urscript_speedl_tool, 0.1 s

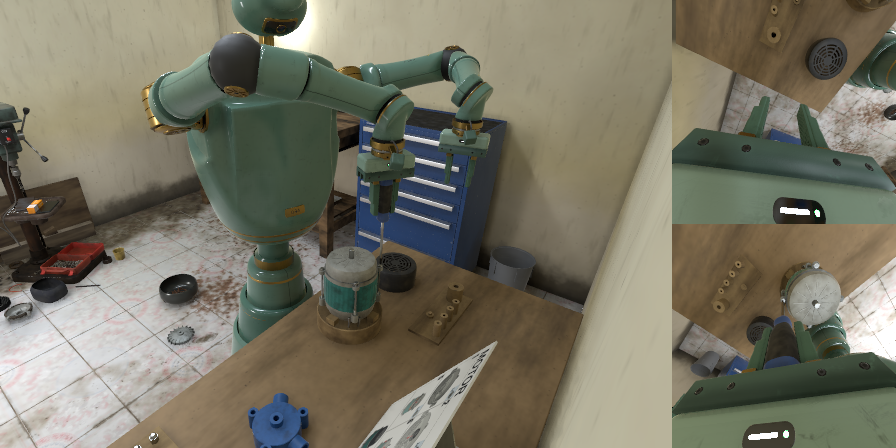R 106 367 769, 0 100 0, -94 0 -33, 29. L 313 365 932, 0 100 0, -91 0 41, 40. Base. Camera 676, 1 47 88, 100 -1 0

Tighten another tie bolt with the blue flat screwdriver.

speedl(in_tool([0.005, 0.013, 0.003, 0.01, 0.00, -2.17]), a=5) # right
rq_move(211) # right
speedl(in_tool([0.000, 0.000, 0.000, 0.00, 0.00, 0.00]), a=5) # left
rq_move(163) # left
set_base([0.000, 0.000, 0.00])
